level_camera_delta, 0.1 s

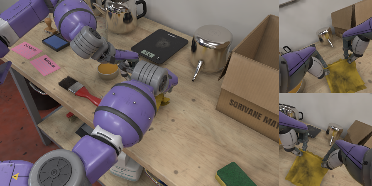R 48 581 588, -15 96 22, 66 -6 75, 0, tips 16 38 126, 18 52 126, 6 45 62, -10 43 56. L -21 579 648, 23 97 -12, -67 7 -74, 0, tips 16 -38 123, 16 -54 124, 7 -45 63, -11 -43 56. Camera 1572, -1 70 71, 100 1 0

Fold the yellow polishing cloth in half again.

R504481504502500498500t500516494i501486495m500500500r500500500 L504482505503500498500t500492498i501508497m500500500r500500500
